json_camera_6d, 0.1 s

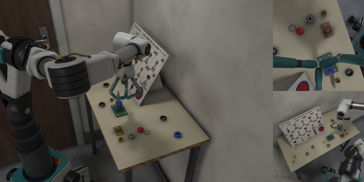R -48 48 1178, -1 79 61, -86 -32 41, 5, tips 0 -9 168, 7 4 168, -8 5 167. Base. Camera 875, 0 -79 -61
{"arm": {"position": [-0.048, 0.048, 1.178], "rotation": [-0.517, 0.520, -0.680, -0.856, -0.320, 0.406], "gripper": 0.005, "thumb": [0.000, -0.009, 0.168], "index": [0.007, 0.004, 0.168], "middle": [-0.008, 0.005, 0.167]}, "base": [0.000, 0.000, 0.000]}

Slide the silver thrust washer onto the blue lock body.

{"arm": {"position": [-0.036, 0.062, 1.176], "rotation": [-0.506, 0.523, -0.686, -0.863, -0.314, 0.397], "gripper": 0.034, "thumb": [0.000, -0.025, 0.168], "index": [0.021, 0.012, 0.168], "middle": [-0.022, 0.013, 0.168]}, "base": [0.000, 0.000, 0.000]}
